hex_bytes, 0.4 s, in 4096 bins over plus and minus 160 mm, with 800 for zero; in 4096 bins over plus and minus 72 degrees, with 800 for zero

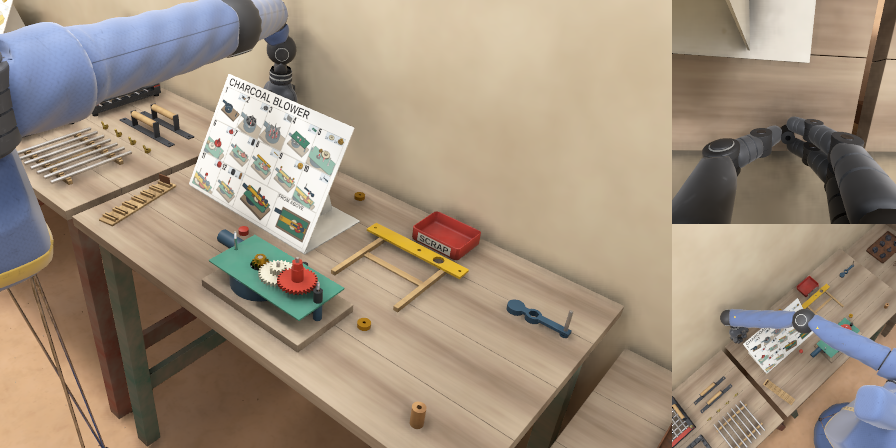R -128 844 1661, -4 100 3, -73 -5 68, 5, tips 0 -14 177, 15 13 178, -15 15 178. Base. Camera 889, 2 56 83, 100 -4 0

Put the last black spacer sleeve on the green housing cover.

8018067A7800800800FFF800800800800800800800800800800800800
